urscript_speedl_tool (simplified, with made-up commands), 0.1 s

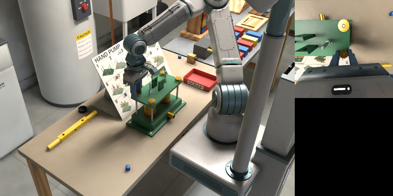R -45 805 1066, 0 100 1, -52 1 -85, 27. Base. Camera 965, 0 61 79, 100 0 0

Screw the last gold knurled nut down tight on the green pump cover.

speedl(in_tool([0.000, -0.001, 0.000, -0.06, 0.05, 2.00]), a=5)
rq_move(208)
set_base([0.000, 0.000, 0.00])
